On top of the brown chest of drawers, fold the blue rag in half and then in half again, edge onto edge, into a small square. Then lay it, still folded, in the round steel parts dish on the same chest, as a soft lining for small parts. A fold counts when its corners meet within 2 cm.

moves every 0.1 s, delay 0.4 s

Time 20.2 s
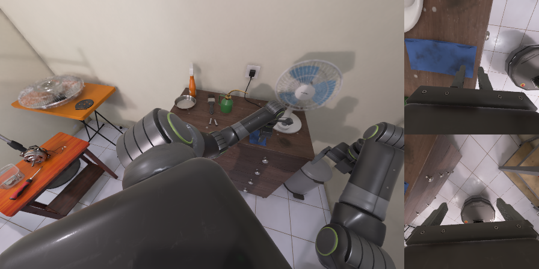C550 R615624304500600500547500412110e575594248 L580655371505600507475508403027e513616334

hold
L499502498500500501491
hold
L499502499500500500500
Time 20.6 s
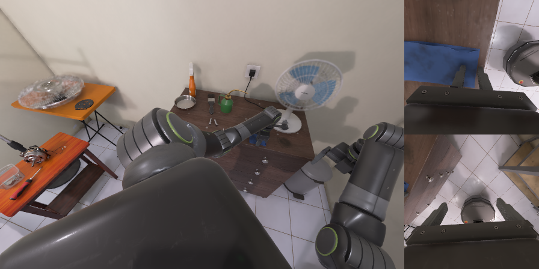C550 R615624304500600500547500412110e575594248 L580665373501600503474504403027e516614334

hold
hold
hold
L499502499500500500491
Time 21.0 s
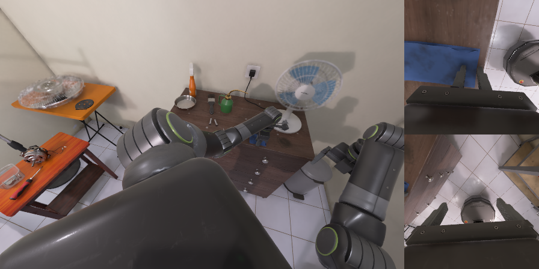C550 R615624305500600500547500412110e575594248 L580665373501600504474504403018e517614334

L499503501
L499503502500500500495
L500503503
L500503504
L500503504
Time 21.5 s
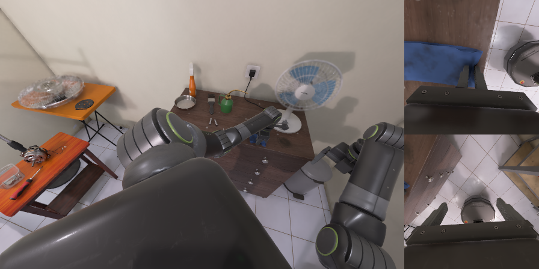C550 R615624305500600500547500412110e575594248 L581665373501600504474504404009e517614334

L500496506
L501483511502500498500
L503472517504500495500
L504470522505501492500
